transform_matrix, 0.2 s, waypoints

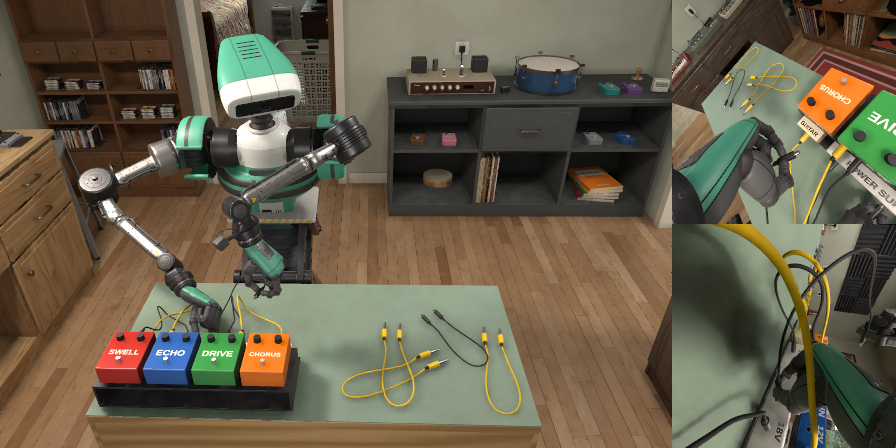R 565 -98 33, 82 2 -57, -3 100 -1, 0, tips 16 36 124, 16 56 125, 7 45 63, -10 43 56, -22 42 51. L 541 53 164, -2 -28 -96, -25 -93 28, 0, tips 17 -36 106, 19 -56 108, 7 -45 62, -10 -43 56, -22 -42 51. Base. Camera 1556 307 992, -85 -6 -53, -5 100 -3
right matrix: -0.572 -0.026 0.820 0.565 -0.020 1.000 0.017 -0.098 -0.820 -0.007 -0.572 0.033; gripper: 0.000; thumb: 0.016 0.036 0.124; index: 0.016 0.056 0.125; middle: 0.007 0.045 0.063; ring: -0.010 0.043 0.056; little: -0.022 0.042 0.051
left matrix: 0.967 -0.253 -0.021 0.541 -0.248 -0.928 -0.279 0.053 0.051 0.275 -0.960 0.164; gripper: 0.000; thumb: 0.017 -0.036 0.106; index: 0.019 -0.056 0.108; middle: 0.007 -0.045 0.062; ring: -0.010 -0.043 0.056; little: -0.022 -0.042 0.051
base: 0.000 0.000 0.000

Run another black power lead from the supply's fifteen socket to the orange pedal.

right matrix: -0.571 -0.026 0.820 0.572 -0.020 1.000 0.017 -0.099 -0.820 -0.007 -0.572 0.034; thumb: 0.018 0.055 0.117; index: 0.020 0.037 0.117; little: -0.021 0.041 0.051
left matrix: 0.967 -0.253 -0.022 0.541 -0.248 -0.928 -0.279 0.053 0.050 0.275 -0.960 0.164; thumb: 0.019 -0.042 0.103; index: 0.020 -0.049 0.104; middle: 0.007 -0.045 0.063; ring: -0.010 -0.042 0.056; little: -0.021 -0.041 0.051
